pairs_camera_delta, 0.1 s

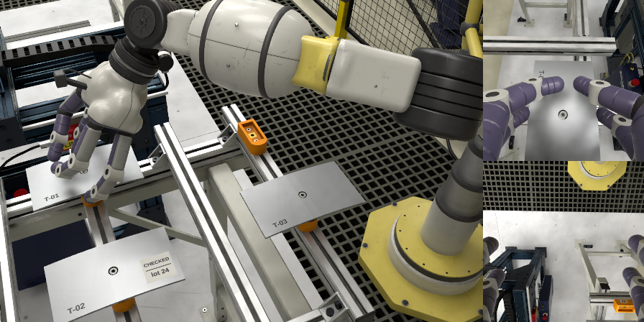R 219 -479 1226, -1 69 72, 43 65 -62, 202, tips 29 -117 235, 29 116 235, -29 116 235, -29 -116 235. L -334 11 962, -57 72 39, -40 -66 63, 13, tips 29 27 229, 29 -12 227, -29 -69 235, -29 68 234. Camera 783, 1 -69 -72

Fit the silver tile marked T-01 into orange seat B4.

R: position x=+0 y=+0 z=+0 thumb thumb_x=+0 thumb_y=+0 thumb_z=+0 index index_x=+0 index_y=+0 index_z=+0 middle middle_x=+0 middle_y=+0 middle_z=+0 ring ring_x=+0 ring_y=+0 ring_z=+0 | L: position x=+1 y=-10 z=-10 grip=+1 thumb thumb_x=+0 thumb_y=-1 thumb_z=-1 index index_x=+0 index_y=+0 index_z=+0 middle middle_x=+0 middle_y=+29 middle_z=-4 ring ring_x=+0 ring_y=-30 ring_z=-4
